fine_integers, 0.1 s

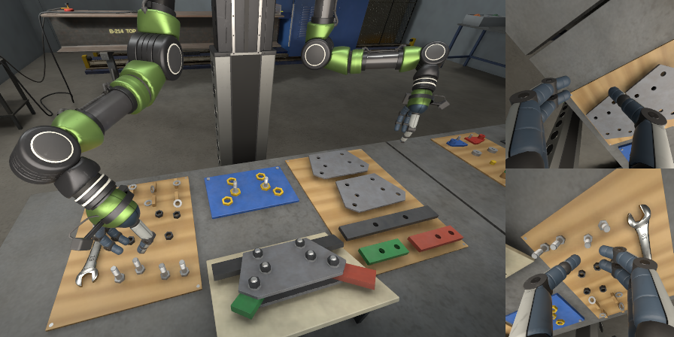R 550 -410 86, 0 0 -100, -42 -91 0, 26, tips 0 -22 145, 12 22 146, -12 21 146. L 354 450 132, 0 0 -100, 82 -57 0, 55, tips 0 37 146, 12 -36 146, -12 -36 146. Base. Camera 890 -260 537, -74 24 -63, 28 96 4
55031,-40968,8574,30658,-6695,6,2627,0,-2217,14548,1151,2170,14617,-1151,2070,14637,35391,44954,13210,-27847,-14472,48,5537,0,3655,14563,1151,-3592,14639,-1152,-3593,14639,0,0,0

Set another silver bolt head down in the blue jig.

55039,-40980,8130,30657,-6696,6,2607,0,-2223,14544,1152,2181,14612,-1151,2104,14647,35392,44957,13204,-27848,-14473,51,5499,0,3648,14568,1152,-3557,14635,-1152,-3557,14635,0,0,0
